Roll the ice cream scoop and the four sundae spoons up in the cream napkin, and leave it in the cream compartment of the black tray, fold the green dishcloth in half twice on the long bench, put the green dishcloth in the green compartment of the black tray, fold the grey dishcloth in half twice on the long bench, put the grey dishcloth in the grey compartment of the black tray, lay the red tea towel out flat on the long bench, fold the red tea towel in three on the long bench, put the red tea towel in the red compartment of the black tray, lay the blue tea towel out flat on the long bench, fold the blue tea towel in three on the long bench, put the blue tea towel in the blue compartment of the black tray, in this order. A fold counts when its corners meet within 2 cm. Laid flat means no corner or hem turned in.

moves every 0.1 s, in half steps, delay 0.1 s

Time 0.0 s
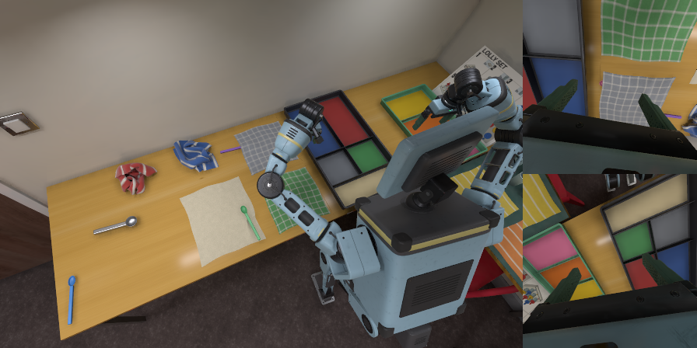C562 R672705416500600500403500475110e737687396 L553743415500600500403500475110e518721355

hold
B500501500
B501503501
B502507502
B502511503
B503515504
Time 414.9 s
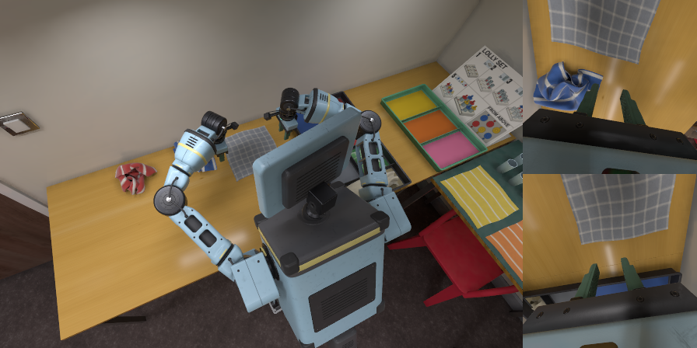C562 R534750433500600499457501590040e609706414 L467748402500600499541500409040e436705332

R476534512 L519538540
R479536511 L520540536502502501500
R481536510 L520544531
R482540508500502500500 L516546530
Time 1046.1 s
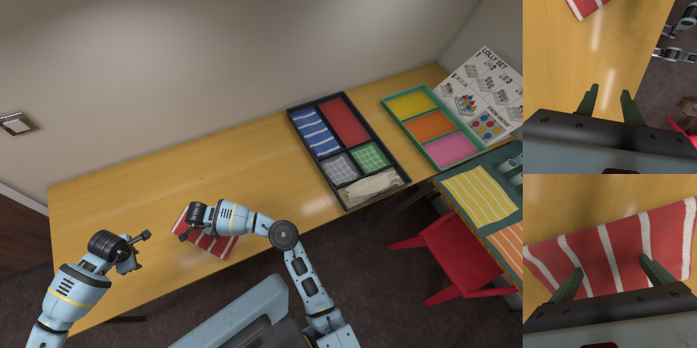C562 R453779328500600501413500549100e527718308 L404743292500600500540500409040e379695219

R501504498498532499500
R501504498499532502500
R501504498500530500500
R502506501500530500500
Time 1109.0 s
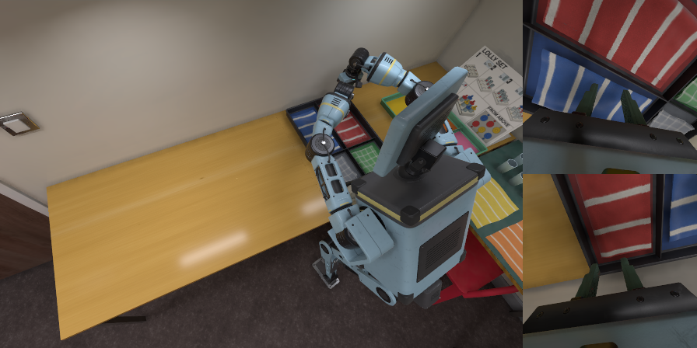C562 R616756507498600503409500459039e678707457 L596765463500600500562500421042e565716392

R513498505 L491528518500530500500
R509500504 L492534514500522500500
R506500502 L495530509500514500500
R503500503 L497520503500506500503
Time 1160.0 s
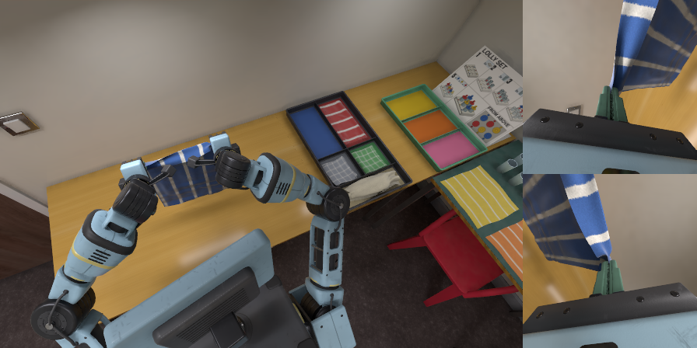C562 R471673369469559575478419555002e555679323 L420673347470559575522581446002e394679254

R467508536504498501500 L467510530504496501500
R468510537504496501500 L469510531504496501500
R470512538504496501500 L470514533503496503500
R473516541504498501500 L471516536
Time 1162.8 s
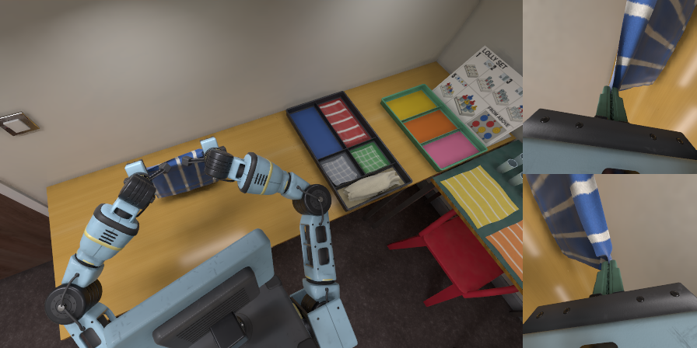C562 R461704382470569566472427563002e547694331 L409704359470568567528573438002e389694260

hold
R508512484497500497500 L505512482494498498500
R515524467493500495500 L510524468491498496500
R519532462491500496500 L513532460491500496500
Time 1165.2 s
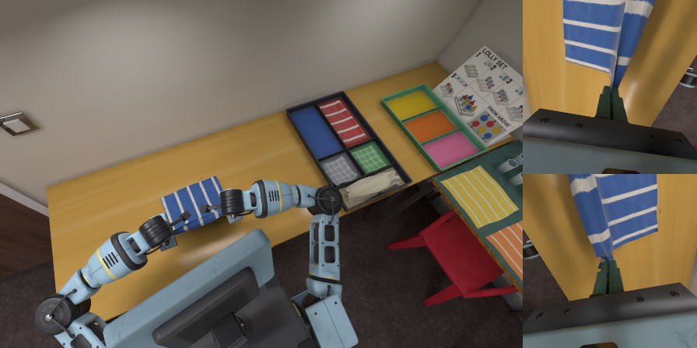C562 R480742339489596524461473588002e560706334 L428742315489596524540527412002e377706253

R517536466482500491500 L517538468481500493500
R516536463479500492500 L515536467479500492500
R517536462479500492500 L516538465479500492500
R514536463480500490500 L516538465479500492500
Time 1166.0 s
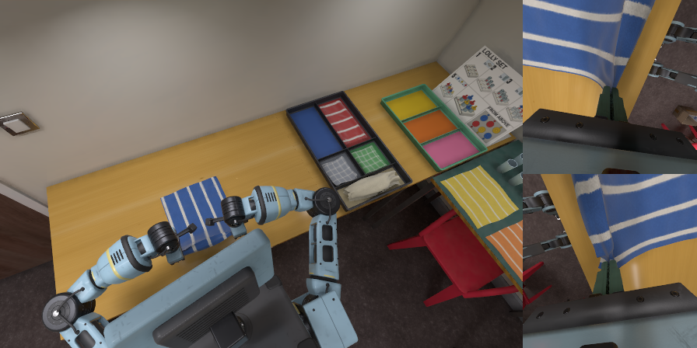C562 R487759323502600497459503591002e561715336 L435759301501600497541497409002e375715254

R513538471484500492500 L515536472483500493500
R511532476488500493500 L512528475488500493500
R507524481493500497500 L507520481491500495500
R504512491496500499500 L504510491
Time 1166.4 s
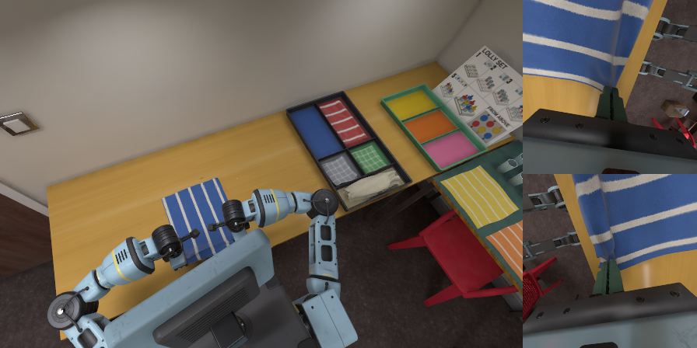C562 R489766317506599487460514590002e562720336 L438766295506599487541486410002e375720254

L501504496
hold
hold
R501506498496500499500 L501504498496500499500
R503512497494500498500 L501510496494500498500
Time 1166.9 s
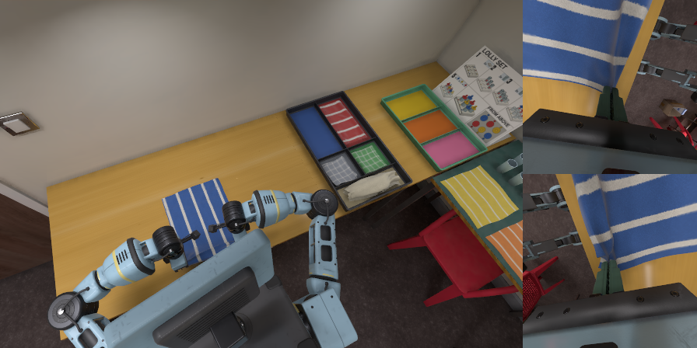C562 R490767317507599486460515590002e562721336 L439767294506599486541484410002e375721254

R504516495491500496500e500506500 L500516494491500496500
R502518494489500496500e497506501 L501520492489500496500
R499520497493500497500 L500524494
R499520502 L499524497
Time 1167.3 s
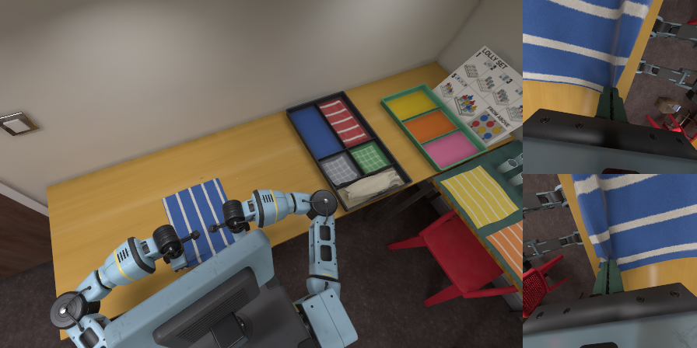C562 R490770316509598480460522589002e561722336 L439770293509598480540478411002e375724254

R499520502506500502500 L497522501506502502500
R499524504511500504500 L496522505511502504500e496498494
R499522504515500506500 L496520505514500508500
R499518502516500508500 L497516503516500508500
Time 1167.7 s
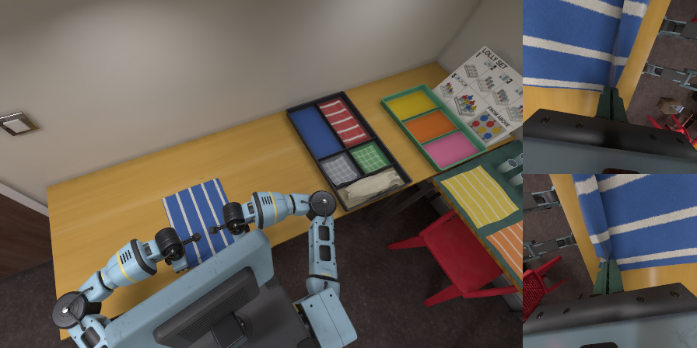C562 R490775316508598483460519590002e562724337 L438775293508598483540481410002e374726254

R500514500516500508500 L498514499517500507500
R500510500517500507500 L499510497517500507500
R499508502515500506500 L499512497514500508500
R499506502511500504500 L498514499509500505500
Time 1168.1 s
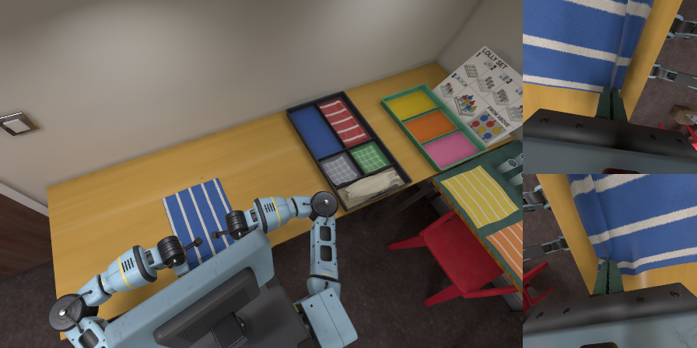C562 R490778316502600495459506591002e564725336 L438777293502600495540495409002e373725252

L498508499506500502500
hold
hold
hold
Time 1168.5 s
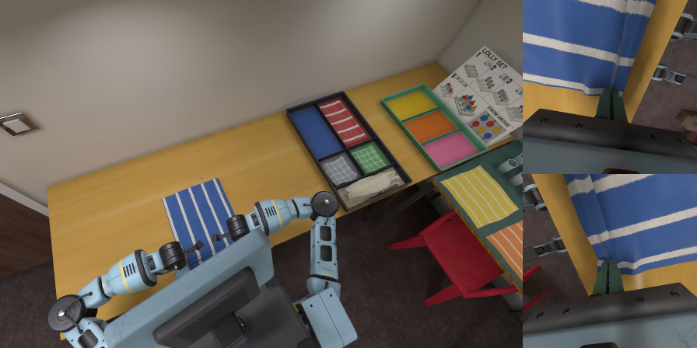C562 R490779316500600500459500591002e564725336 L438779293500600500540500409002e373726252

hold
L500502500
hold
R501504503 L500504500
R502504501500500500514 L498504499500500500514
R503502497500500500506 L500502496500500500506
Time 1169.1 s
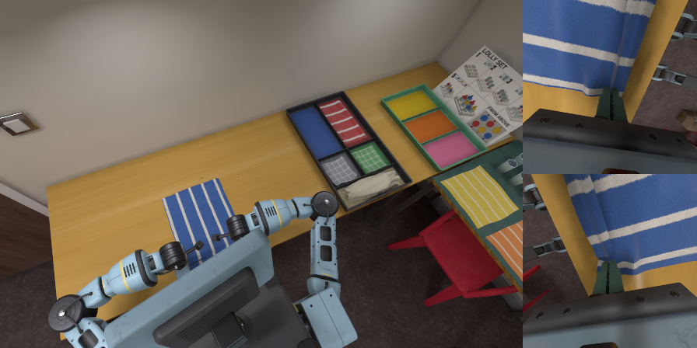C562 R490779316500600500459500591003e564725336 L438779293500600500540500409003e373726252

R502500494 L502502494
R503500493 L505502493500500500494
R503502493500500500510 L505502493500500500509
R503504493 L505504493
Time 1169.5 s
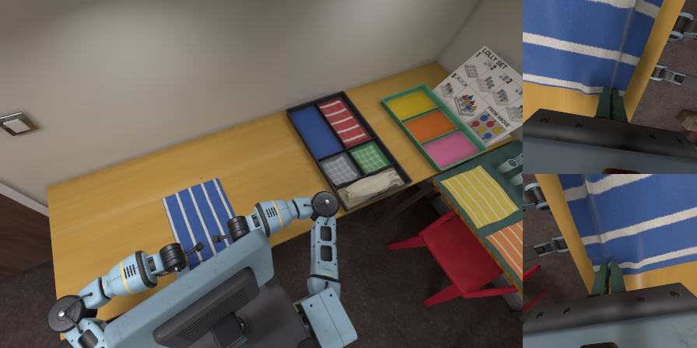C562 R490779315500600500459500591006e564725336 L439780291500600500540500409004e372726251

R503504493500500500515 L503504493500500500510
R503504493 L504502491
R503504493500500500504 L504502491498500499504
R503504493 L503504493
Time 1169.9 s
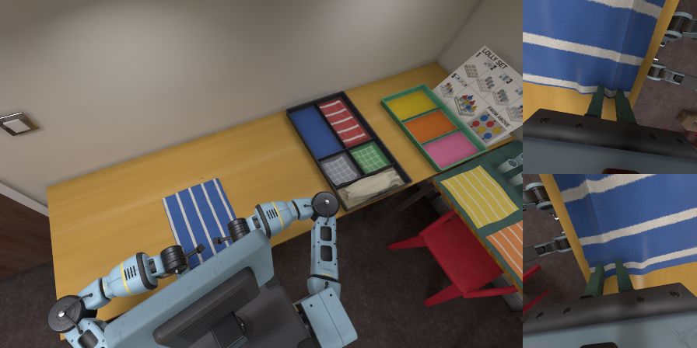C562 R491780314500600500459500591024e565725336 L439780290500600500540500409025e372726251

R503502493500500500505 L503504493500500500505
R504504491 L504504491
R505504491500500500505 L504502491499500502504
R505502491 L503502493
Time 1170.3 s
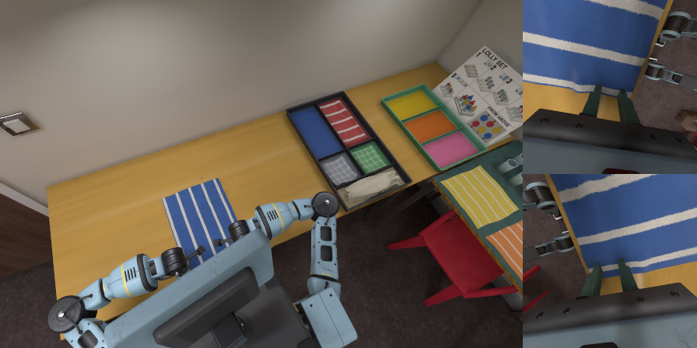C562 R492780312500600500459500591034e565726336 L440780288500600500541500409033e372726251

R503502493 L505504493
R502504494
hold
hold
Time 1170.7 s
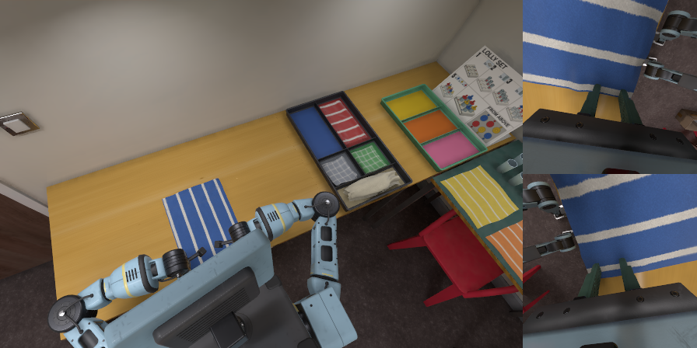C562 R492780311500600500459500591034e565726336 L441780287499600500541500409033e373726251

hold
R499488502 L497488501
R498472506500500500497 L494472504499500497497
R491460522 L488460519501498498500
R486458537502500501500 L483458534504498501500
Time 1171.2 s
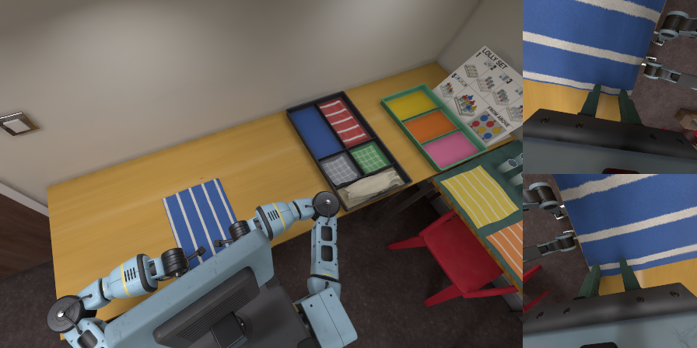C562 R492777311500600500459500591032e565724336 L440777288500600500540500409030e372725251

R479468554504500501500 L479470550506500502500
R476482562506500502496 L473484558506500502496
R475490565507500503500e491488501 L469488563506500502500e506488507
R475490563507500503497 L468488565507500503497e509486510
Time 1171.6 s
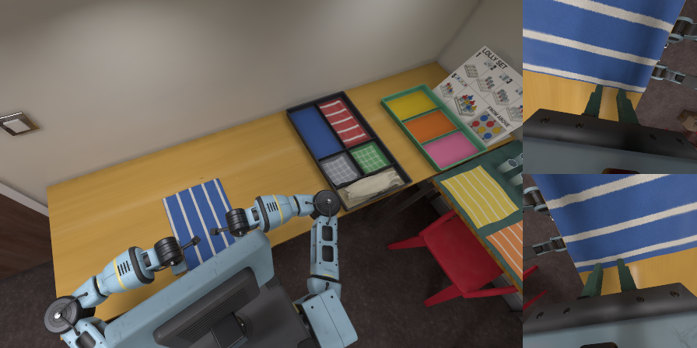C562 R488770322499600503459497591027e564721336 L435771297499600503541503409026e373722252

R475488565507500503500 L468488567507500503500
R473486569506500502497 L469488569507500503500
R473488569506500502500 L469488569507500503500
R474490567507500503497 L471492568507500505494
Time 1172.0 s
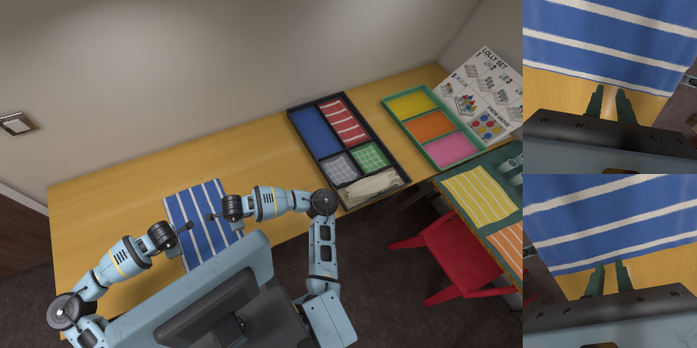C562 R482767336497600507459492591021e561719336 L428768312497600507541508409023e375720254

R475496565507500503500 L472498566505500504500
R474500563507500503496 L470504566506500502497
R470508566507500503500 L468510565507500503500
R467512569507500505497e468500500 L468512565507500503496
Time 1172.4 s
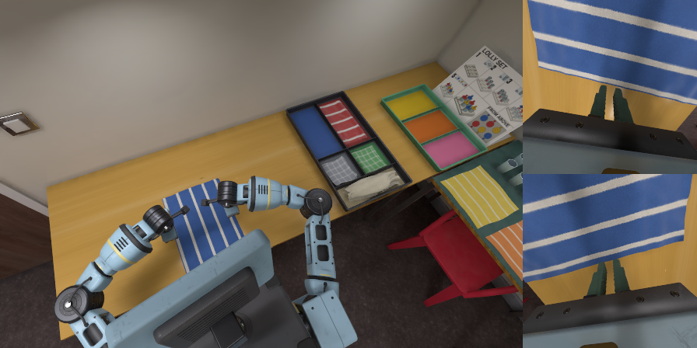C562 R477766351495599512459487590014e555719337 L422767327495599511541512410014e379720259

R469512569505500504500 L468510565506500502500
R469508568506500502500 L468510565507500503500
R469510568507500503500 L470512566507500503500e529500524
R468512567507500503496 L470516566507500503496
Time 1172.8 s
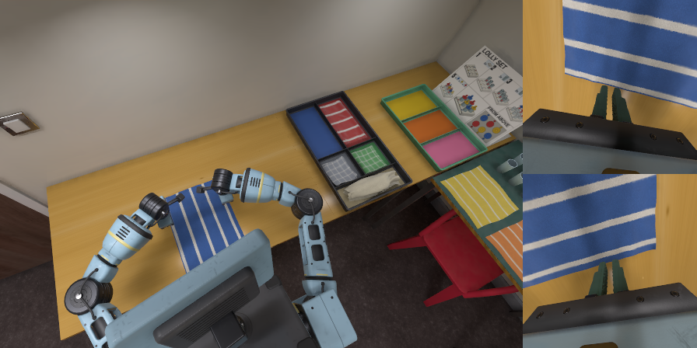C562 R470768366493599515460483590011e547720336 L415769341493599516541517410010e384721264

R469512569507500503500 L470516566506500502500
R471518568506500502497 L471518564506500502497
R472524560505500504500 L474520561507500503500
R475532548505500504500 L480530552
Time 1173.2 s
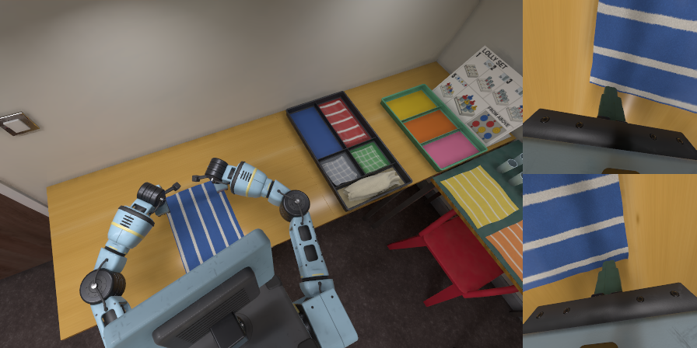C562 R463771381492598520460479589000e536721335 L408773355492598519540521411000e392722270

R481536531 L489534534
R490534515 L498530516
R496522505 L500520506
hold
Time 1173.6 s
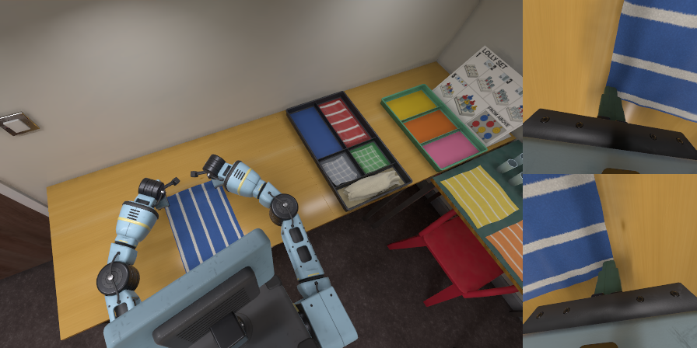C562 R459779388490597521460477589000e528725333 L405779363491597521540523411000e400726275

L500506500
hold
hold
hold
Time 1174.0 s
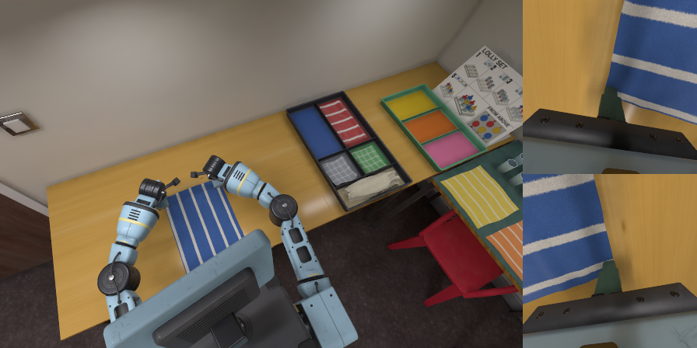C562 R459779388490597522460476589000e528725333 L405779363490597522540524411000e400726275

L500506500500500500500
R499504502
R499506502
hold
R499506504 L499506504
R496506509 L496506509
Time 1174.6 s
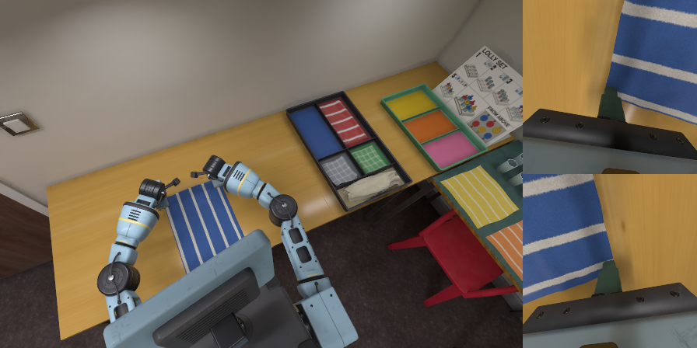C562 R459779388490597522460476589000e528726333 L405779363490597522540524412000e400726275

R494504515 L494504515
R491504518 L493504519
R491504518 L492504521
R491502518 L491502518
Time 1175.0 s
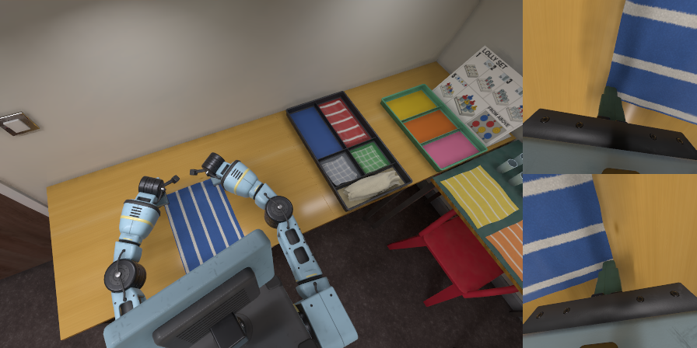C562 R458779391490597522460476589000e524726331 L404779366491597522540524411000e404726277

R493502517 L494502515
R494502510 L496502511
R496502505 L497502507
hold
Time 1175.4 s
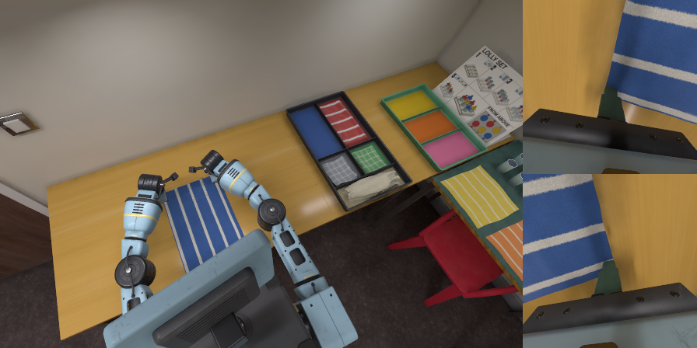C562 R457779394490597522460476589000e518726329 L403779369490597521540523411000e411726280

hold
hold
R501488498500500500514 L502486501500500500514
R500470494499500497510 L503470497500500500510
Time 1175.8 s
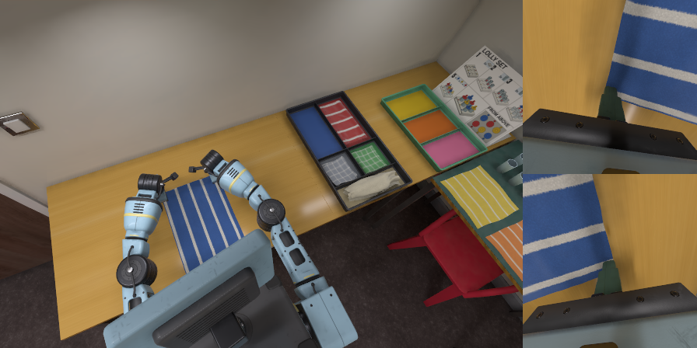C562 R456779394490597522460476589000e517726328 L403779369490597521540523411000e413726280

R506456479497500497500 L509456482498500499500
R513452460494500498506 L514454463494500498506
R525460447493500497500 L520460448493500497500
R528470440493500497511 L529472436491500496507
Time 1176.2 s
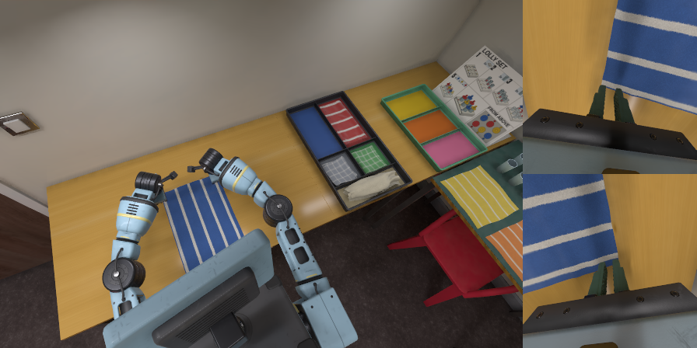C562 R458770388492598519460479589016e523721331 L405770364491598519540521411016e405722277

R530478434491500496500 L531480431491500496500
R529480432491500496507 L531482431491500496507
R529482432491502496500 L531482432490500494500
R531486432489500496504 L532484435490500494504
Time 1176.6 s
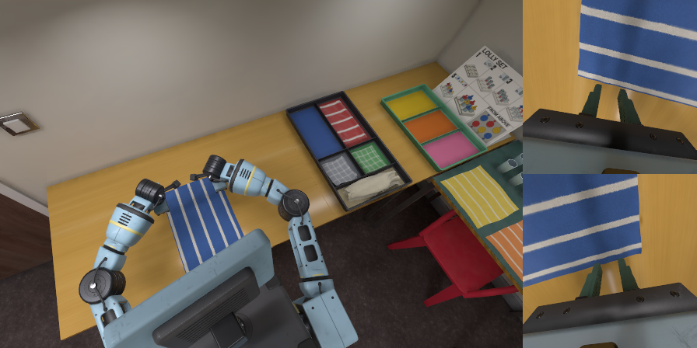C562 R465765374494599514459485590030e537718335 L412766349493599513541515410030e392719270

R531494432489500496500 L532492433491500496500
R531502432491500496504 L533498431491500496504
R529506430493500497500 L529504432491500496500
R530506428491500496504 L527506431491500496504
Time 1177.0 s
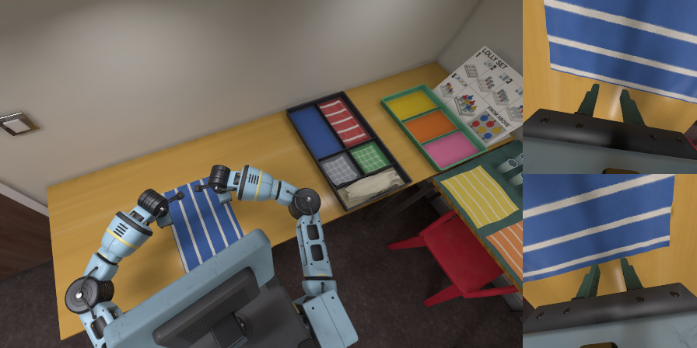C562 R471764359497600508459492591038e546718336 L418764335496600507541508409038e385719264

R528506429491500496500 L529506430491500495500
R527506431493500497500 L532506435493500495500
R524506445493500495500 L527506448493500497500
R518504460 L517504462
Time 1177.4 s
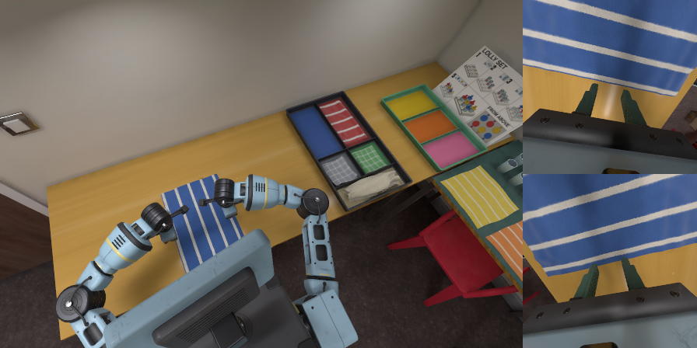C562 R477765344499600503459497591042e553719337 L425765320499600502541503409042e379720259

R510502480 L508502479
R503502493498500499505 L502502494498500499505
hold
R500500500498500499497
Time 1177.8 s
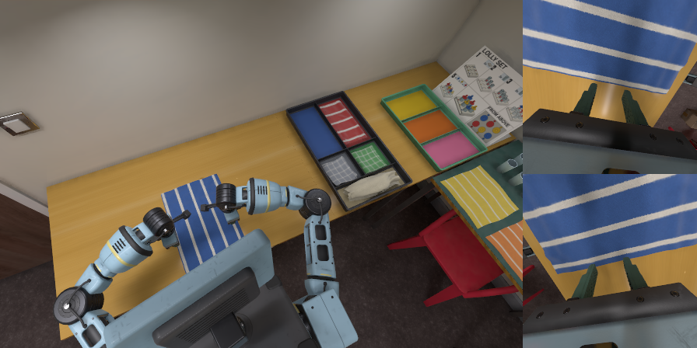C562 R479766340500600501459499591047e555720337 L426766317499600500541501409047e378721257

L500500500500500500497
R500500500
hold
hold
B496500500
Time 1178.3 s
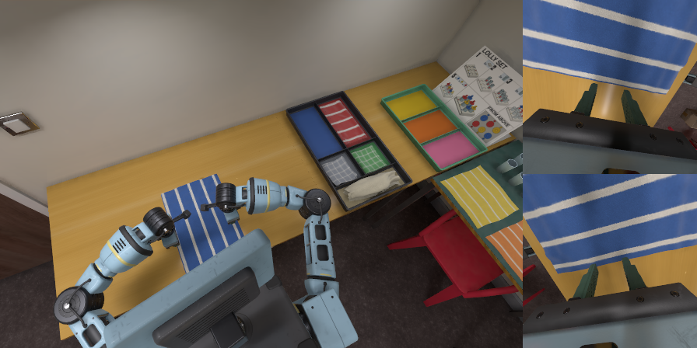C562 R479766340501600500459500591044e555720337 L426766317499600500541501409044e378721258

B483499499
B468498499
B458498499
B456498498
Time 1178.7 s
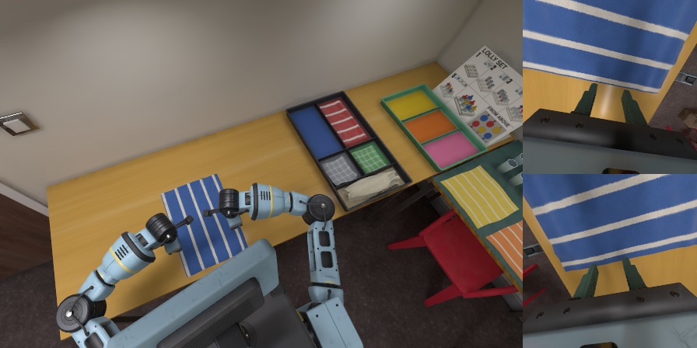C562 R483766333501600500459500591044e559720331 L431766309499600500541500409044e381721252

B464498498
B481499499
hold
hold
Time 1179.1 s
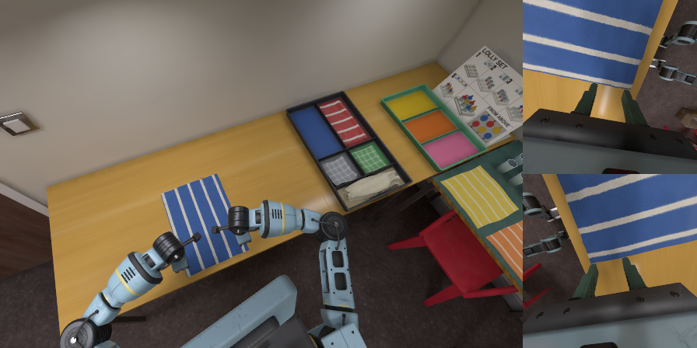C562 R490765320500600501460499592044e566720317 L438765297499600501540501409044e388721239

R499502504500500500500
hold
hold
hold
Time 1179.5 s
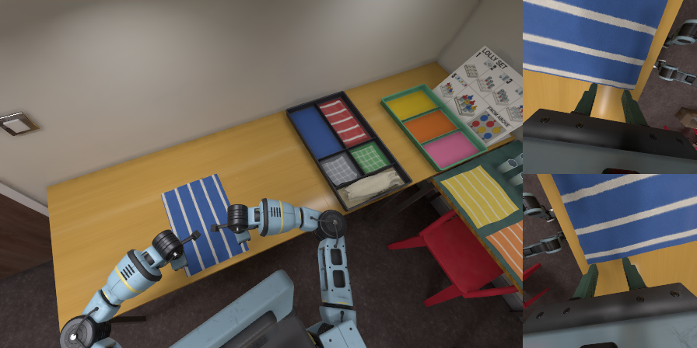C562 R490766321500600501460499592044e566720317 L437766298499600500541501409044e388721239

hold
hold
hold
R500508500 L501508498
